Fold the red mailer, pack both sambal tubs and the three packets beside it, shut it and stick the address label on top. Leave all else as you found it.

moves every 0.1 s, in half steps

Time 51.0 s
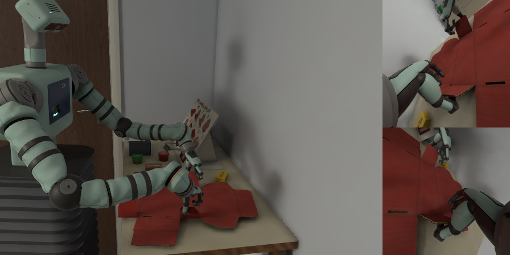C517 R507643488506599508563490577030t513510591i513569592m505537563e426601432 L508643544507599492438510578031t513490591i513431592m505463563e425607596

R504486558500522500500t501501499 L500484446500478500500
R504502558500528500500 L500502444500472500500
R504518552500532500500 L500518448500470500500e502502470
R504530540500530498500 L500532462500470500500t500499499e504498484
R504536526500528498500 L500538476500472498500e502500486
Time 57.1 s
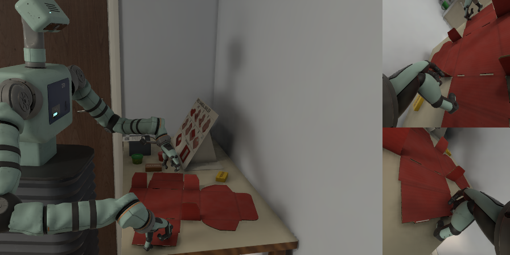C517 R482654454507599508570490570030t513510591i513569592m505537563e396604410 L483640552507599493430510571030t513490591i513431592m505463563e407609619

R498498500 L494518388
L496550412
L496576444
R500498504 L496566474
R502500508 L498542496
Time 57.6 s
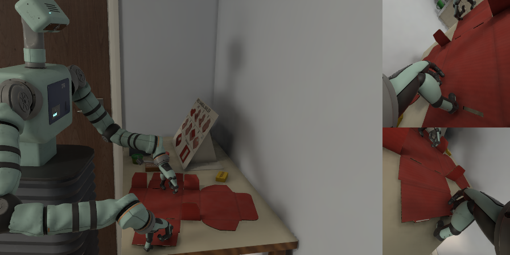C517 R483655454507599508570490570030t513510591i513569592m505537563e396604410 L484654534507599493430510571030t513490591i513431592m505463563e410616603

R502500516 L500518504
R500498524 L500514504
R502498526
R502494528e502512514
R502476532
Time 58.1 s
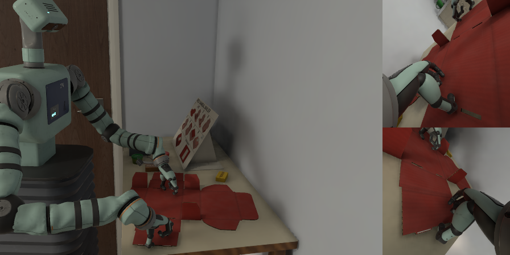C517 R483654458507599508570490571032t508508591i513569592m505537563e397606412 L483655534507600494430509571030t510489590i513431592m505463563e410616602

R502458534t506503499 Lt503501501
R504448542500502500500t507503499
R504446554t508504499 Lt505502501
R504456566t508503499 Lt506502501
R504468574t509503499
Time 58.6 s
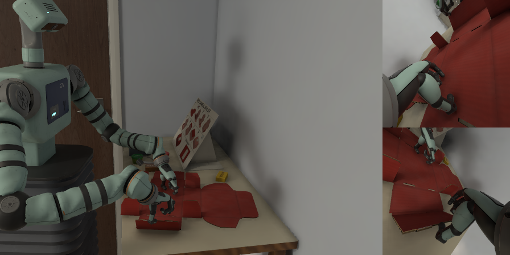C517 R483641470507599507570490570030t510510591i513569592m505537563e402604412 L484655534507600494430509571030t509489591i513431592m505463563e410615602

R502484578t510504499 Lt508502500
R504486558
R500490496t505502499m500499499
R500496432m500499499e474484468 Lt507503500
R500502396m500498499e462476456
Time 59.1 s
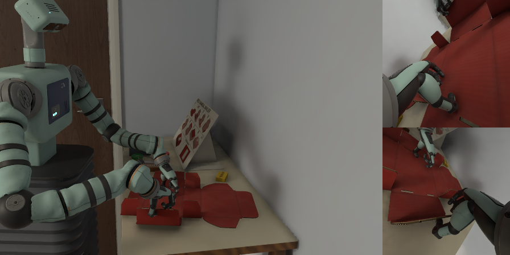C517 R484639472507599507570490570029t517512591i513569592m505537563e404604413 L484655535507600494431509571030t512489590i513431592m505463563e411615602

R498502400m500499499e468474458 Lt507503500
R498490480t499500500e496490488
R502476570t496498500e528512524 L494506502t508503500
R504480612t495498501e542524546 L496470506
R500496618e540532558 L498430516
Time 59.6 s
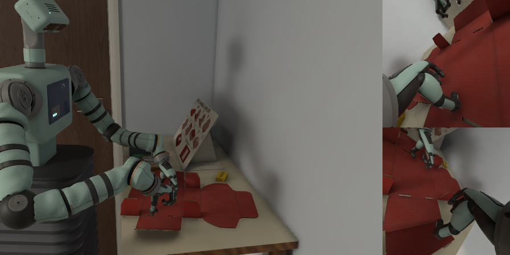C517 R484638477507599507571490570029t514511591i513569592m505536562e405604414 L484650535507600493430510571032t519491591i513431592m505463563e411615603

R498508618e536536570 L500426546t497500500
R496516610t499499500 L498448578t494499500
R496510570 L498466598
R496502524 L500480606
R498498502 L502490604e472476562
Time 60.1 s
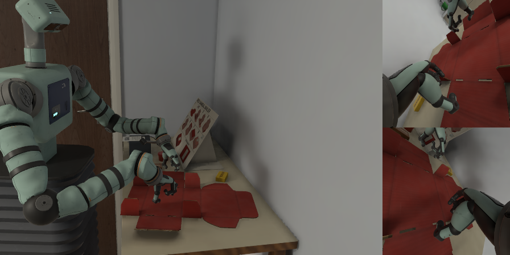C517 R483640496507599507571490570030t513510591i513569592m505536562e411610427 L484640558508599493430511571031t513491591i513431592m505463563e408609619

L502498598t499499500
L504508592
L506512584
L502508556
L498502528
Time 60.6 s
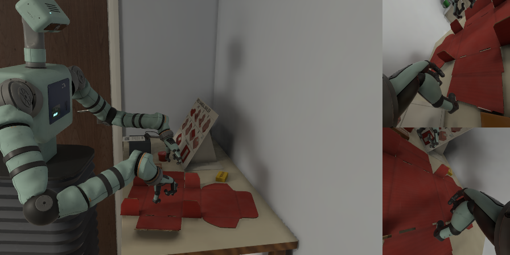C517 R484640496507599507571490570030t513510591i513569592m505536562e411610427 L485642579508599492430511571030t512490591i513431592m505463563e401603631

L498500510
hold
hold
hold
R502542518 L500512512
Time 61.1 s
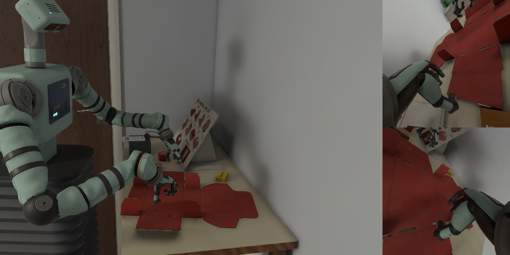C517 R484641496507599507571490570030t513510591i513569592m505536562e411610427 L485642580507599493430510571030t513490591i513431592m505463563e401603631

R506582532 L500530522500498500500
R504572524m500500501 L500544518
R500542510 L500550506
R498518502 L498544494
L496530486
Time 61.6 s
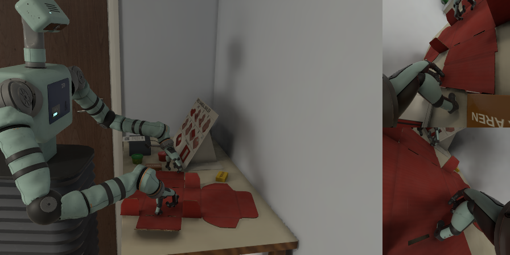C517 R485654501507599507571490570029t512511591i513569592m505536563e410614434 L485654582507599493430510570030t513490591i513431592m505463563e399606628

R498506498 L498514482e500514482
L500502478e502512484
L498500474
L498496472
L498480468t504500500
